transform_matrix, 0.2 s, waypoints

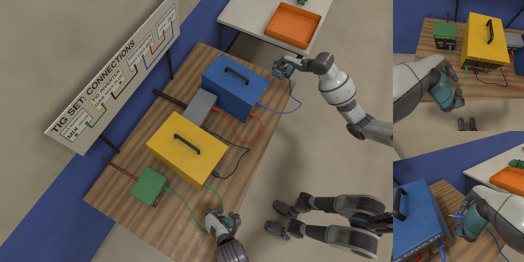R 629 -511 213, 40 42 -81, 60 -79 -11, 1, tips 24 42 133, 27 71 135, 9 56 79. L 553 292 274, -29 -60 -75, -86 -18 48, 11, tips 24 -36 133, 26 -81 135, 9 -54 93. Base. Camera 648 390 1211, 19 -35 -92, -88 -48 0
right matrix: 0.688 0.603 0.404 0.629 0.449 -0.790 0.417 -0.511 0.571 -0.105 -0.814 0.213; gripper: 0.001; thumb: 0.024 0.042 0.133; index: 0.027 0.071 0.135; middle: 0.009 0.056 0.079
left matrix: 0.419 -0.861 -0.288 0.553 -0.779 -0.179 -0.601 0.292 0.466 0.476 -0.746 0.274; gripper: 0.011; thumb: 0.024 -0.036 0.133; index: 0.026 -0.081 0.135; middle: 0.009 -0.054 0.093
base: 0.000 0.000 0.000

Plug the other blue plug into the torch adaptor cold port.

right matrix: 0.707 0.587 0.395 0.622 0.426 -0.799 0.425 -0.487 0.565 -0.132 -0.815 0.250; gripper: 0.000; thumb: 0.027 0.061 0.123; index: 0.031 0.052 0.124
left matrix: 0.421 -0.860 -0.288 0.554 -0.779 -0.179 -0.601 0.292 0.466 0.477 -0.745 0.274; gripper: 0.012; thumb: 0.025 -0.036 0.133; index: 0.026 -0.082 0.135; middle: 0.009 -0.054 0.092
